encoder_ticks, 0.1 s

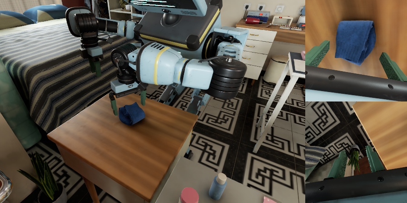R joints 139 44 -86 113 -76 98 -99, 471 -183 270, 0 0 -100, 17 99 0, 42. L joints 132 23 -89 101 96 -92 -30, 499 61 205, 0 0 -100, 95 -31 0, 110. Torso joints 254. Base. Camera 858 478 620, -63 -52 -58, -64 77 1
3631,2546,1069,3338,1181,3161,917,42,3547,2312,1037,3197,3137,999,1707,110,254,0,0,2048

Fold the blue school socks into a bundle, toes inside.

3631,2546,1069,3338,1181,3161,917,42,3532,2313,1029,3200,3121,1010,1709,110,254,0,0,2048
